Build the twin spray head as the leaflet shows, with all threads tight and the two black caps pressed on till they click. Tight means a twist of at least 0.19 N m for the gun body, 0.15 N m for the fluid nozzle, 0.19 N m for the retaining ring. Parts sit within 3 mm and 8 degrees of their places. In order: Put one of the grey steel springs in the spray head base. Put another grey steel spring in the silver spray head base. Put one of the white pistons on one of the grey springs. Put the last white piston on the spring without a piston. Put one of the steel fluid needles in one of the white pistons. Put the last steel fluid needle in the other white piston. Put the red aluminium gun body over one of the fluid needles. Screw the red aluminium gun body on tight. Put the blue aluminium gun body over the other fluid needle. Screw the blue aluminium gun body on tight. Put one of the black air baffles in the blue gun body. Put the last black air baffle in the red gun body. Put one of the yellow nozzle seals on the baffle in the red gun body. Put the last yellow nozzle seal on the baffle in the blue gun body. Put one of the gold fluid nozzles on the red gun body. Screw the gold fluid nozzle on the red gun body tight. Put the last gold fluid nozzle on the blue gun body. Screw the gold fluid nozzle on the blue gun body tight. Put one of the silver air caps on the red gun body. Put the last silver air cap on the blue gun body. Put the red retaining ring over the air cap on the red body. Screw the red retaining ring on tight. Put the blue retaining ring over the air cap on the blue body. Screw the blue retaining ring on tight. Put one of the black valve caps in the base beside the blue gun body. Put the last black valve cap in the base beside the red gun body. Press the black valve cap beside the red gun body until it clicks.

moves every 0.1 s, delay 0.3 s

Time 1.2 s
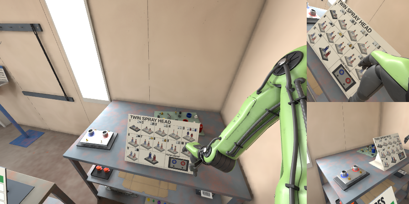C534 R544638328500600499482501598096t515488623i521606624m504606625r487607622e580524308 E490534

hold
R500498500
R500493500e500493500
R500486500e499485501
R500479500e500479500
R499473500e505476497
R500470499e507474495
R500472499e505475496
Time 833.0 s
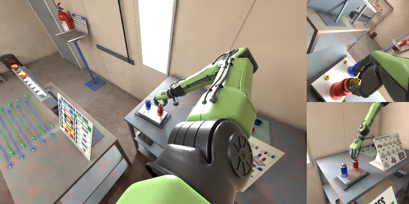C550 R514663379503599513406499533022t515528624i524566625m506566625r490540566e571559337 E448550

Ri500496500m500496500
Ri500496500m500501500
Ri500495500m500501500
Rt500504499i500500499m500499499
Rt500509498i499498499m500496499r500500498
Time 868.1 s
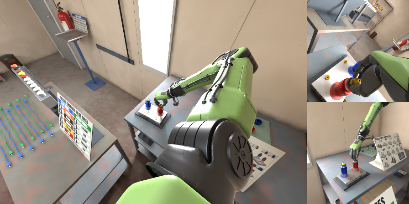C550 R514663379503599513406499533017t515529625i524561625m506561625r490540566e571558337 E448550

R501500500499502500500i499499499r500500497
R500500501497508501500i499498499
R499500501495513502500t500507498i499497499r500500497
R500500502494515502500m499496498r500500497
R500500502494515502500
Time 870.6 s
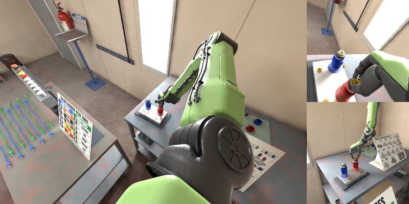C550 R514663380490600500486498599013t514531624i524559625m506559625r490543556e555550346 E448550

Rt500498500i500503500m500503500
Rt500497500i500504500m500504500
Rt500494500i500507500m500507500r500499501
R499500500t501494500i500508500m500508500r500499505
Rt501496500r500497507
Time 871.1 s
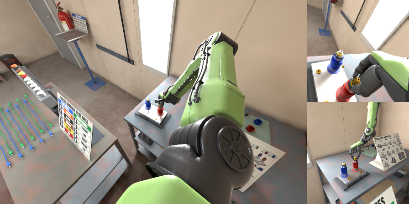C550 R515663380489599501488498599017t514529624i524561625m506562625r490543556e555550346 E448550

R500500500500500500500r500498507
hold
R500500500500498499500r500500503
R499500500500492496500
R498500500500487493500
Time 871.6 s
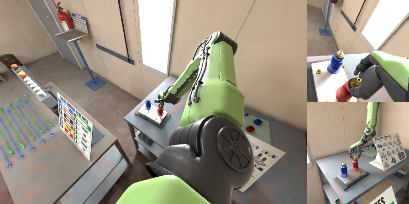C550 R514663380489599500488498599032t515523624i524570625m506570625r490540564e555550346 E448550

R498499499500485493500
R498499500500484495500
R499499500499484497500
R501500500499485498500
R501500500499485500500
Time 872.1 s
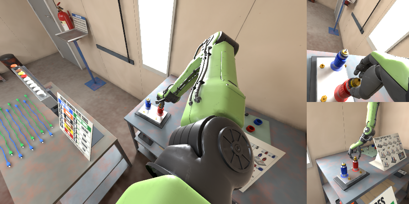C550 R514663380497600500473500596032t515523624i524570625m506570625r490540566e555550346 E448550

R500500499500485501500
R499500499501484501500
R499500499501484500500
R500500500501485500500
R500500500500485500500
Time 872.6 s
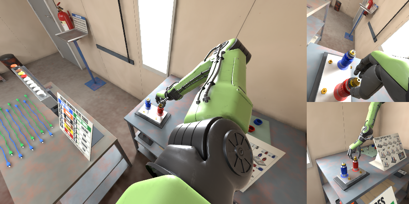C550 R514663380500600498445502584032t515523624i524570625m506570625r490540566e565554341 E448550

R500500500500485500500
R500499499501485499500
R500499498503485499500
R499499499505485499500
R499499499505484498500
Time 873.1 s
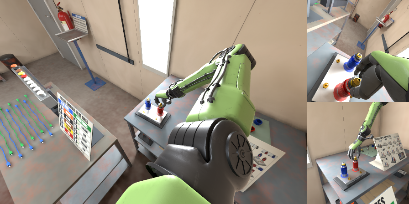C550 R514663380501600499424501565032t515523624i524570625m506570625r490540566e569557339 E448550

R500499499506484498500
R500500498506485498500
R500500498505488498500
R500499499503493498500
hold
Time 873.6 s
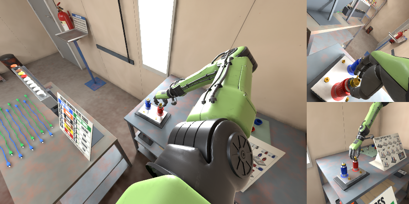C550 R514663379503600509409499541032t515523624i524570625m506570625r490540566e571558338 E448550

hold
hold
Rt500506500i500495500m500496500
hold
Rt500505500i500495500m500496500
Rt500505500i500495500m500496500
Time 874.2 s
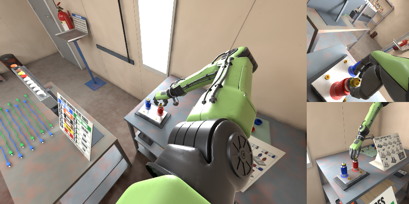C550 R514663379504599513406499533032t515523624i524570625m506570625r490540566e571558337 E448550

Rt500504500i500495500m500496500
Rt500502500i500495500m500496500
Rt500499500i500495500m500496501
Ri500494500m500496501
Ri499499500m500495500
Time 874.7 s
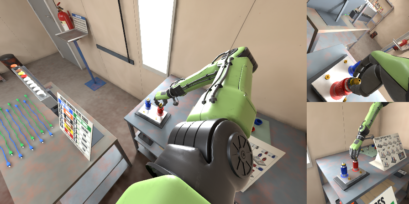C550 R514663379504599513406499533018t515530625i524562625m506564625r490540566e571558337 E448550

R500500500m500494499
R501500500499502501500t500506499i499496499m500498499
R501500500497508502500t501510497i499493498m500498498r500500498
R500500501495513502500t501510497m500497498r500500497
R500500501494515502500t501508498
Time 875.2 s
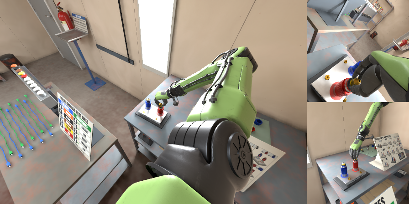C550 R514662379504599513406499533015t515528625i524559626m506559626r490540566e571558337 E448550

R500500502494515502500r500500497
R500500501495516502500r500500497
R500501501496516502500i499495498
R500501500497515501500r500501497
R500501500498515500500
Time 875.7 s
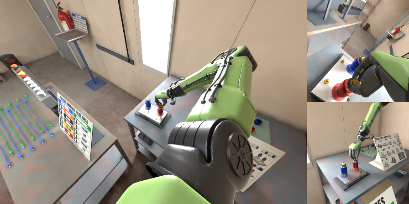C550 R514663380502600504415500552013t514530624i524557626m506559625r490540563e570558338 E448550

R500500500500515500500t502510498r500501498
R501500499500516500500t502511497i499494498m500496498r500501498
R501500499499516500500t503512497r500501498
R501500499499515500500m500495498r500501498
R500500500500515500500t502509498i498494498
